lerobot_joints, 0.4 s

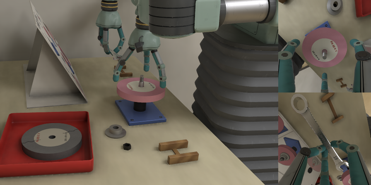R joints 87 50 -91 104 -126 106 71, 488 -272 123, 0 0 -100, -64 77 0, 9, tips 0 -5 145, 24 12 146, -5 3 145. L joints 86 14 -92 111 -129 108 72, 406 -3 124, 0 0 -100, 99 17 1, 142, tips 0 81 146, 69 -40 146, -69 -40 146. Torso joints 429. Base. Camera 590 954 493, -17 -90 -40, -99 16 6
{"right_j1.pos": 86.9, "right_j2.pos": 50.0, "right_j3.pos": -91.2, "right_j4.pos": 104.3, "right_j5.pos": -126.4, "right_j6.pos": 105.6, "right_j7.pos": 71.3, "right_grip.pos": 7, "right_thumb_x.pos": 0.0, "right_thumb_y.pos": -5.4, "right_thumb_z.pos": 144.9, "right_index_x.pos": 24.4, "right_index_y.pos": 12.4, "right_index_z.pos": 145.9, "right_middle_x.pos": -4.5, "right_middle_y.pos": 3.0, "right_middle_z.pos": 145.4, "left_j1.pos": 86.4, "left_j2.pos": 14.2, "left_j3.pos": -91.6, "left_j4.pos": 110.6, "left_j5.pos": -129.3, "left_j6.pos": 108.1, "left_j7.pos": 71.7, "left_grip.pos": 100, "left_thumb_x.pos": 0.0, "left_thumb_y.pos": 81.0, "left_thumb_z.pos": 146.1, "left_index_x.pos": 69.2, "left_index_y.pos": -39.8, "left_index_z.pos": 146.3, "left_middle_x.pos": -69.4, "left_middle_y.pos": -40.1, "left_middle_z.pos": 146.3, "t1.pos": 428.5, "forward.pos": 0.0, "left.pos": 0.0, "turn_left.pos": 0.0}

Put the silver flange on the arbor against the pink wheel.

{"right_j1.pos": 87.0, "right_j2.pos": 49.9, "right_j3.pos": -91.3, "right_j4.pos": 104.2, "right_j5.pos": -126.4, "right_j6.pos": 105.7, "right_j7.pos": 71.3, "right_grip.pos": 11, "right_thumb_x.pos": 0.0, "right_thumb_y.pos": 14.8, "right_thumb_z.pos": 131.2, "right_index_x.pos": -5.2, "right_index_y.pos": -3.0, "right_index_z.pos": 128.2, "right_middle_x.pos": 22.2, "right_middle_y.pos": -13.1, "right_middle_z.pos": 121.5, "left_j1.pos": 89.9, "left_j2.pos": 19.3, "left_j3.pos": -90.6, "left_j4.pos": 109.8, "left_j5.pos": -125.7, "left_j6.pos": 108.8, "left_j7.pos": 65.4, "left_grip.pos": 83, "left_thumb_x.pos": 0.0, "left_thumb_y.pos": 70.2, "left_thumb_z.pos": 149.8, "left_index_x.pos": 49.0, "left_index_y.pos": -28.2, "left_index_z.pos": 149.9, "left_middle_x.pos": -48.7, "left_middle_y.pos": -28.0, "left_middle_z.pos": 149.8, "t1.pos": 428.5, "forward.pos": -0.1, "left.pos": 0.1, "turn_left.pos": 0.0}
